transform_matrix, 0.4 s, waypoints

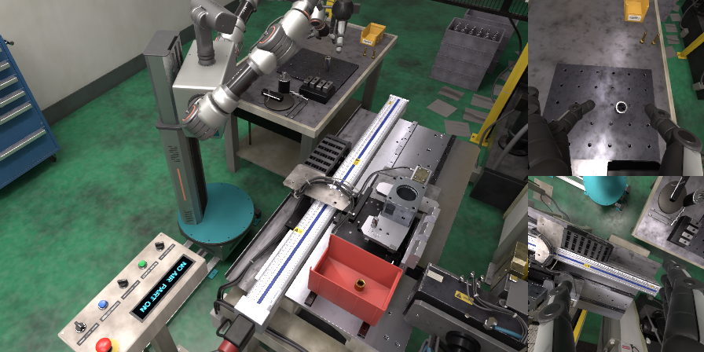R 544 70 466, 0 0 -100, 0 100 0, 126, tips 0 -75 145, 23 74 147, 0 74 147, -23 74 147. L 552 756 121, 31 54 -78, 87 -48 2, 73, tips 0 52 145, 23 -102 129, 0 -39 147, -23 -102 129. Base. Camera 391 -1294 1140, -6 68 -73, 100 9 0
right matrix: -1.000 0.000 0.000 0.544 0.000 1.000 0.002 0.070 0.000 0.002 -1.000 0.466; gripper: 0.126; thumb: 0.000 -0.075 0.145; index: 0.023 0.074 0.147; middle: 0.000 0.074 0.147; ring: -0.023 0.074 0.147
left matrix: 0.369 0.875 0.314 0.552 0.686 -0.485 0.543 0.756 0.627 0.015 -0.779 0.121; gripper: 0.073; thumb: 0.000 0.052 0.145; index: 0.023 -0.102 0.129; middle: 0.000 -0.039 0.147; ring: -0.023 -0.102 0.129
base: 0.000 0.000 0.000

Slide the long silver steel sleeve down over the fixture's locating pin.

right matrix: -1.000 0.000 0.001 0.544 0.000 1.000 0.001 0.070 -0.001 0.001 -1.000 0.466
left matrix: 0.400 0.853 0.336 0.549 0.653 -0.523 0.548 0.787 0.643 0.000 -0.766 0.065; gripper: 0.055; thumb: 0.000 0.038 0.145; middle: 0.000 -0.034 0.147
